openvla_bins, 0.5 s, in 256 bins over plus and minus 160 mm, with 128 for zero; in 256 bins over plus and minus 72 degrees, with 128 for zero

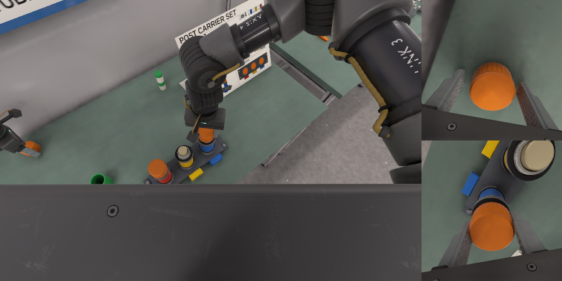R -15 -26 634, 0 42 91, -99 -11 5, 53. L -710 30 754, 0 42 91, 80 55 -25, 73. Base. Camera 719, 0 -41 -91

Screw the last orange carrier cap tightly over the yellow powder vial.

128 130 132 128 128 128 101 128 129 129 128 128 128 100 128 128 128
